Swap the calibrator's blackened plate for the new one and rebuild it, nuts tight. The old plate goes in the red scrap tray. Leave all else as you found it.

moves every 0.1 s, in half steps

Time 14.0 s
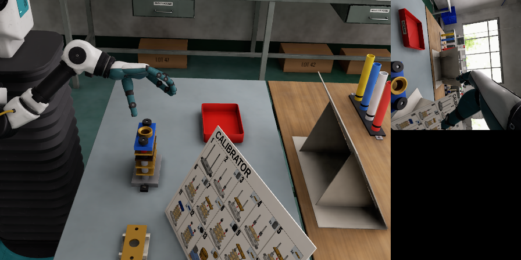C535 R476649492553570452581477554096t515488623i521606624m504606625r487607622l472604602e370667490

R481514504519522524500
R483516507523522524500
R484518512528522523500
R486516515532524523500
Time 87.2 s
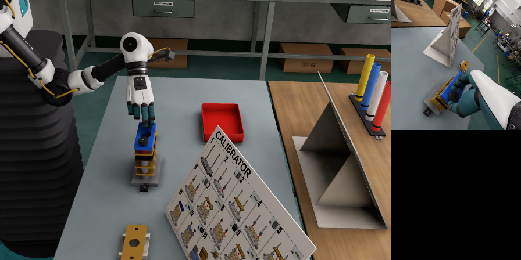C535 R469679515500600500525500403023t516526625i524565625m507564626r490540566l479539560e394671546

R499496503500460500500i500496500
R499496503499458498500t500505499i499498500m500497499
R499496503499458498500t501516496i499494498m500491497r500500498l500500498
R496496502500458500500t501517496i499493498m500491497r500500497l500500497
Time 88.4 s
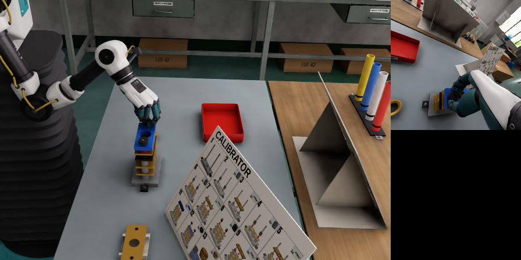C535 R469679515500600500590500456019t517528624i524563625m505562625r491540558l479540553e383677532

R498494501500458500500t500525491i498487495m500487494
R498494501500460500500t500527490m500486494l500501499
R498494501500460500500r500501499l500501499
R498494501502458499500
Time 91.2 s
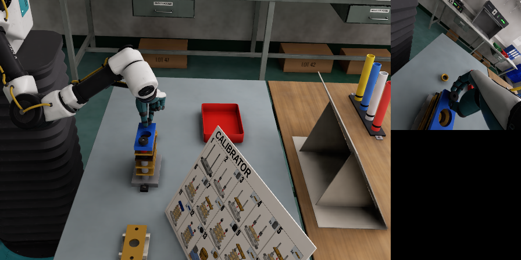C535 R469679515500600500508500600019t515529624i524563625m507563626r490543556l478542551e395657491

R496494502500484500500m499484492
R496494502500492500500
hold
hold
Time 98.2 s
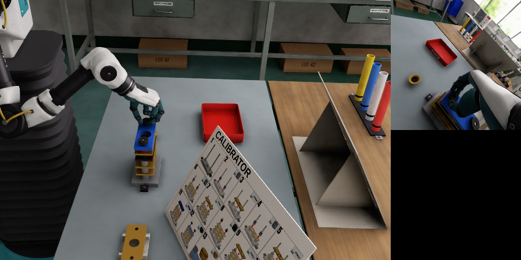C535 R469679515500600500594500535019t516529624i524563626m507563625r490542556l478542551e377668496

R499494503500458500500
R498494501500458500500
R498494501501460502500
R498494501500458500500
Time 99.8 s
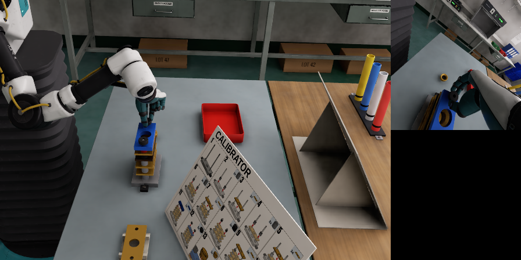C535 R469679515500600501510499599019t516529624i524563626m507563625r490542556l478542551e395657491

R496494502498484501500
R496494502500492500500
hold
hold
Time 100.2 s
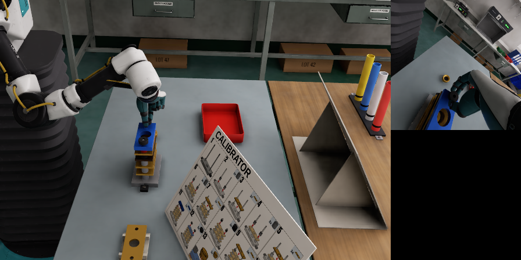C535 R469679515500600501503499600019t516529624i524563626m506563625r490542556l478542551e397657493

R496494502500508500500t501520494i498488496m499490496r500501500
R496494502500518500500t500507499i499496499m500497499
R496494502500534500500t500499500i500501500m500501500r500499500
R498496501498548501500t501497500i500503500m500503500r500499500
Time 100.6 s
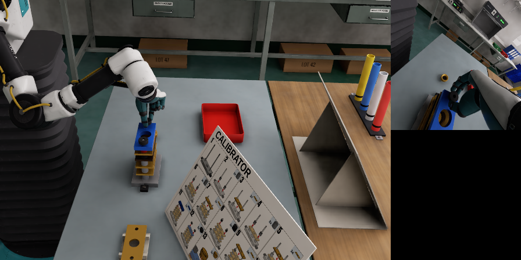C535 R469679515500600501514499599021t514527624i524563626m506564626r490542556l478542550e394657490

R498496501500560500500t501496500i500505500m500504500
R498496501500568500500t501489499i500513499m500512499r500499504l500498504
R498498501499572498500t500492500i499511499l500499503
R499498503499574498500t500496500i499506500m500506500r500499507l501498506
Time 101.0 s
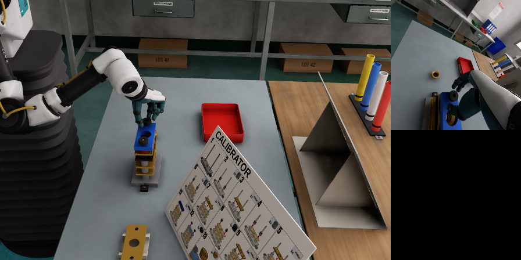C535 R469679515500600500555500583041t515518624i524575625m506575625r490541559l478541553e384659485

R497498504500574500500l500499502
R497498504500574500500r500499503l500500502
R499498503500572500500r500500502l500500502
R499498503500574500500r500500502
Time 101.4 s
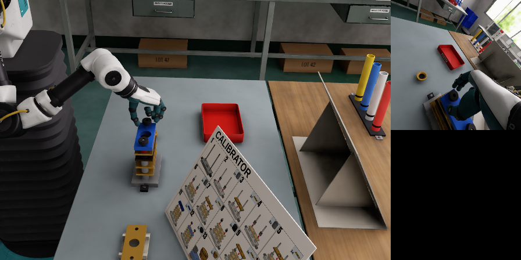C535 R469679515500600501588500547042t515518624i524575626m506575626r490540564l478540556e378665490

R499498503498574501500r500500502l501499503
R499498503498574501500l500500502
R500496504498574501500
R499498503498574501500l500500501
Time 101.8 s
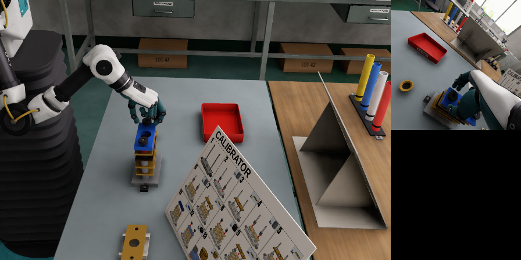C535 R469678515501600501600499499042t515519624i524575626m506575626r490540566l478539559e378674510

R499498503498572501500
R499500503498572501500
R499498503499574503500
R499498503499574503500
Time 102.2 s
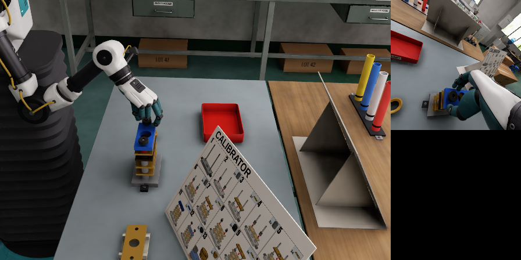C535 R469679515501600501588500452042t515519624i524575626m506575626r490540566l479539560e382677531

R500498504499574503500
R500500504498574501500
R500498504498574501500
R499496503498572501500
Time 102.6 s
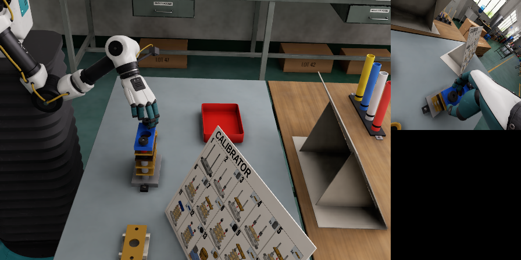C535 R469679515501600500553500415042t515519624i524575626m506575626r490540566l479539560e389674543

R499496503499564503500
R499496503499556503500
R499496503500542500500
R499496503500528500500
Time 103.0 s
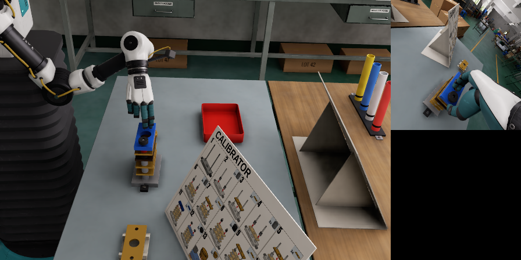C535 R469678515500600500517500402042t515519624i524575626m506575626r490540566l479539560e396670546

R499496503500514500500
hold
R496498502
hold
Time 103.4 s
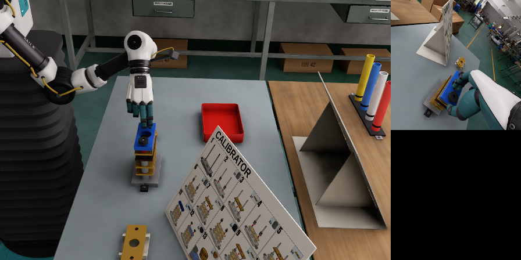C535 R469678515500600500511500401042t515519624i524575626m506575626r490540566l479539560e397669547

hold
hold
R498498501t500504500i500494500m500495500
R496500502
Rt500504500i500494500m500494500
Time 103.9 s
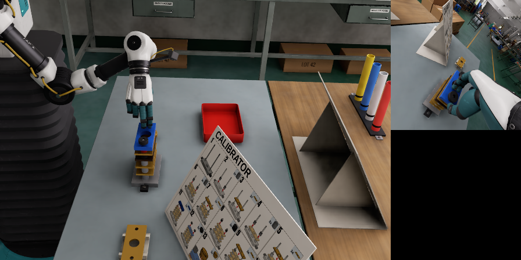C535 R469679515500600500511500401034t515522624i524570626m506571626r490540566l479539560e397669546

Rt500504500i500494500m500494500
R499498503500496500500i500494500m500494500
R499498503500490500500t500503500i500494500m500494500
R499496503500480500500t500504500i500494500m500494500
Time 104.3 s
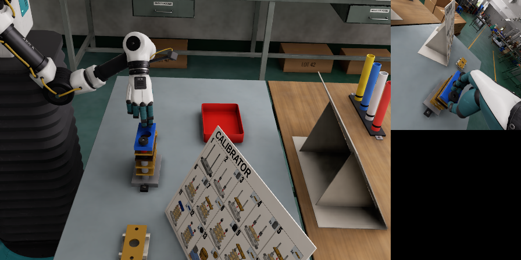C535 R469679515500600500515500401024t516525624i524564626m506564626r490540566l479539560e396670547

R499496503500472500500i500499499m500499499
R499496503500464500500t499500500i500497499m500498499
R496496502499460498500t500510497i499492497m500494497r500501499l500500499
R496496502499458498500t501521494i498487497m499488496r500500497l500500497
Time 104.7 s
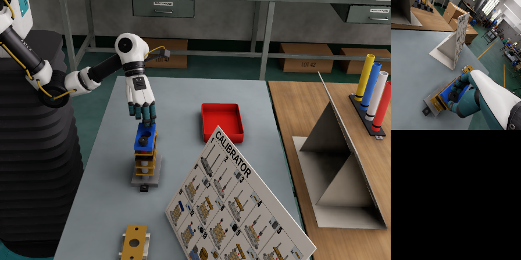C535 R469679515500600500539500408021t516527624i524563625m506563625r490540565l479539559e392672546

R498496501500458500500t502528490i497484495m499486494l501500497
R499496503500458500500r500500497
R496496502500458500500t502527490i497484494m500486494r500500497l501501498
R496496502500458500500l500500498
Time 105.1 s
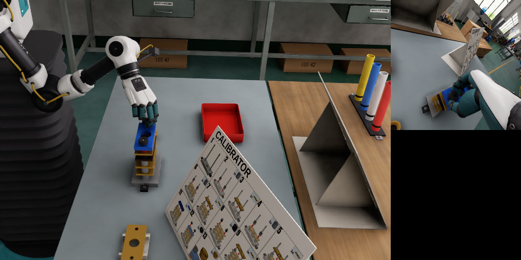C535 R469679515500600500563500423019t516528624i523562626m506562625r491540561l479540556e388674542

R498496501500458500500r500500497l500500498
R498496501500458500500r500500497l500500498
R498496501500458500500
R496496502502458499500m500487494r499501498l500501498
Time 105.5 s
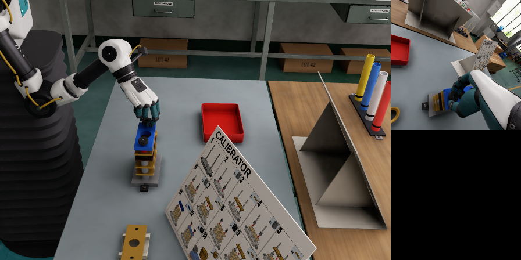C535 R469679515500600500583500444019t516528624i523562626m506562625r491540558l479540554e384676536

R496494502502460499500
R496494502500458500500
R496496502500458500500t501527490r500501499l500501498
R497496504500458500500
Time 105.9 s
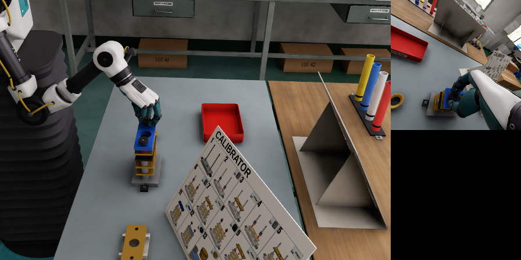C535 R469679515500600500595500469019t516528624i523562626m506562625r490541557l478541552e382677527

R496496502500460500500
R496494502500458500500r500501499
R496494502500458500500
R496494502502458499500
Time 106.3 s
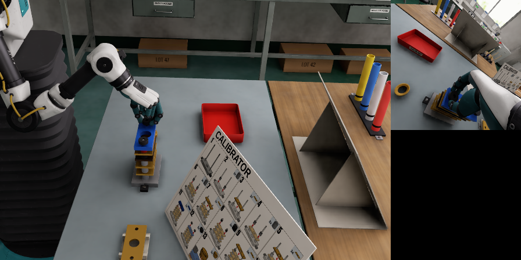C535 R469679515500600500600500497019t516528624i523562626m506562625r490542556l478541551e379675515

R496494502502458499500
R496494502500458500500
R496494502500458500500
R496494502500458500500
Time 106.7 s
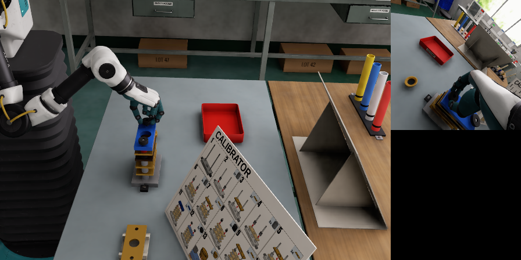C535 R469679515500600500597500525019t515528624i523562626m506562625r490542556l478541551e378671502

R498494501500460500500
R497494499501458502500
R497494499501458502500
R497496499502458499500
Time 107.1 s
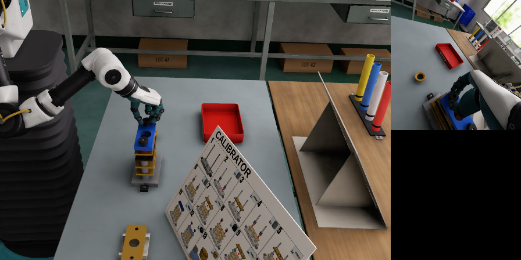C535 R469679515500600500586500551019t515528624i523562626m506562625r490542556l478541551e378665491

R497496499502460499500
R497494499500460500500
R497494499500460500500
R497494499500458500500
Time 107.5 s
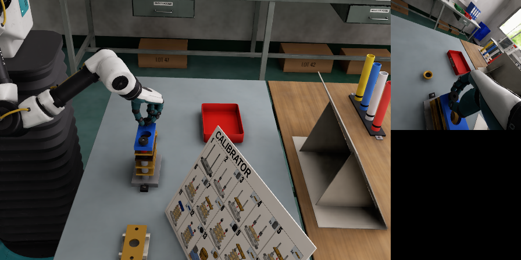C535 R469679515500600500569499573019t515528624i523562626m506562625r490542556l478541551e381661486

R497494499500458500500
R497494499498458501500
R497494499498458501500
R497494499498458501500
